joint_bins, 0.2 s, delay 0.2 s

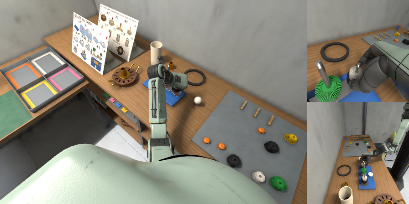R joints -44 25 96 -40 -98 91, 620 332 103, 34 26 -90, 61 -80 0, 28, tips 20 23 149, 20 87 150, 8 54 77, -13 52 68. Torso joints 658. Base. Camera 83 48 767, 42 38 -82, 67 -74 0

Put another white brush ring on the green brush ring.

128 130 133 127 123 124 70 128 128 128 128 128 128 127 128 132 128 128 130 128 128 128 128
